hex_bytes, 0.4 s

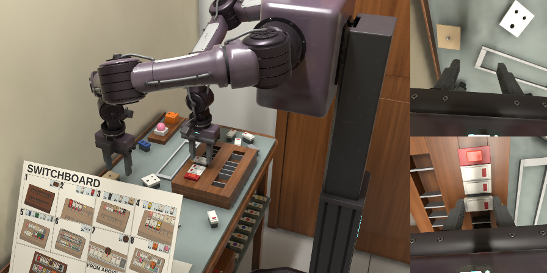R -21 835 1199, 0 100 -1, -92 1 40, 44. L -268 818 1124, 0 100 0, 89 0 -45, 60. Base. Camera 935, -1 53 85, 100 1 0

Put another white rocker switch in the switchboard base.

7F98028277FF7EE7F7B18800800800800800800745800800800
